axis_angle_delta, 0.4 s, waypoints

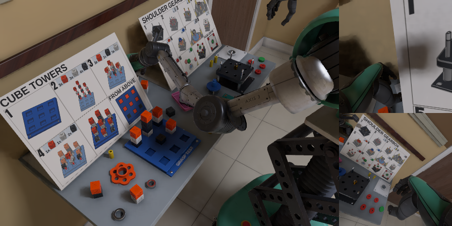R 432 -172 1034, 9 2 -100, 97 22 10, 40, tips 15 19 124, 21 74 125, 4 74 125, -12 75 122, -27 77 109. L 666 330 858, 31 -24 -92, -71 -70 -6, 25, tips 15 -19 124, 15 -75 126, 6 -44 74, -10 -40 66, -21 -39 59. Camera -134 738 1519, 57 -41 -71, -58 -82 1

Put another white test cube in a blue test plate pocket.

right position: -0.1 0.0 0.0; gripper: 4.0; thumb: 0.0 0.0 0.0; index: 0.0 0.0 0.0; middle: 0.0 0.0 0.0; ring: 0.0 0.0 0.0; little: 0.0 0.0 0.0
left position: 0.4 0.4 -0.3; rotation: 0.40 -0.79 0.47 0.4; gripper: 2.5; thumb: 0.0 0.0 0.0; index: 0.0 0.0 0.0; middle: 0.0 0.0 -0.1; ring: 0.0 0.0 0.0; little: 0.0 0.0 -0.1
